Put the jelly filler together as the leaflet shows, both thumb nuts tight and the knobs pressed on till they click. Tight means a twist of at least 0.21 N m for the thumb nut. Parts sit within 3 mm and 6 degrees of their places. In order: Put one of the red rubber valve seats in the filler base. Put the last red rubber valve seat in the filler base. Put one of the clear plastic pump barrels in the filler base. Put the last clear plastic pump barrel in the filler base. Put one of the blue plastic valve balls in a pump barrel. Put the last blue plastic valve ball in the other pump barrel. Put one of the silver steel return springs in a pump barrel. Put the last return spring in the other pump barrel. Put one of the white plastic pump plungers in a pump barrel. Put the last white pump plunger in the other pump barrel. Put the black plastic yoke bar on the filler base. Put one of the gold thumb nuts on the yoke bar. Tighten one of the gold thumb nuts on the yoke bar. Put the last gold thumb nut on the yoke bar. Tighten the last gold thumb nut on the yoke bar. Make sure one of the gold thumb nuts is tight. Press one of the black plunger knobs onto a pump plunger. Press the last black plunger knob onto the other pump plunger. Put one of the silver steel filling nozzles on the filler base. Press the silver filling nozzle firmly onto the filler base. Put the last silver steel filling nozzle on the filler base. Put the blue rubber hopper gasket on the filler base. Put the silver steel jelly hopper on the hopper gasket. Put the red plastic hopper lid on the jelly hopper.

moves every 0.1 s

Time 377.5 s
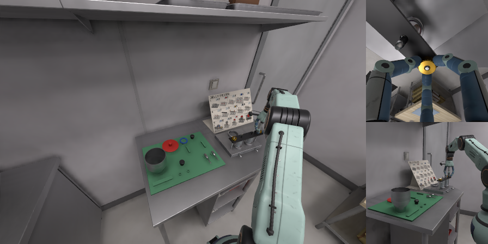C537 R625633402500600500576500565024t500481645i518510645m482510644e580560328

R499499500500536500500m508492496
R499499500500543500500
R499499501500544500500
R499499501500543500500
R499499500500544500500
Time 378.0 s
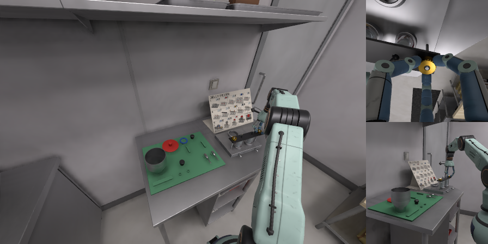C537 R625633402500600500600500496024t500481645i518510645m482510645e580561328

R499499500500543500500
R499499500500541500500
R499499500500526500500
hold
hold
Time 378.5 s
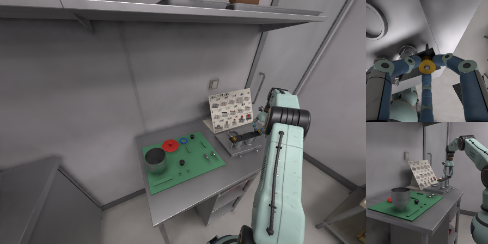C537 R625633402500600500583500444024t500481645i518509645m482509645e580561328

hold
R499499501501518500500i488492494m507491495
R500499501500536500500
R500499501500543500500
R500499501500544500500
